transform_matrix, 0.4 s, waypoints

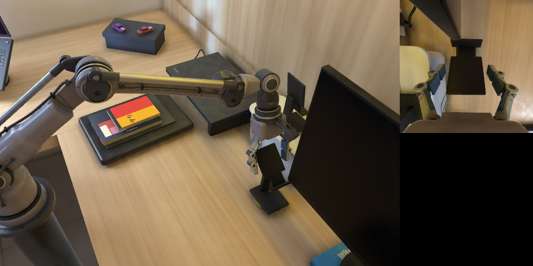R 618 -192 135, 0 -30 -95, -100 0 0, 90. Camera 174 -624 839, 33 62 -71, 89 -47 1
matrix: 0.001 -1.000 -0.003 0.618 -0.955 0.000 -0.297 -0.192 0.297 0.004 -0.955 0.135; gripper: 0.090

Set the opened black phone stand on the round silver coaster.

matrix: 0.001 -1.000 -0.003 0.615 -0.955 0.000 -0.297 -0.183 0.297 0.003 -0.955 0.165
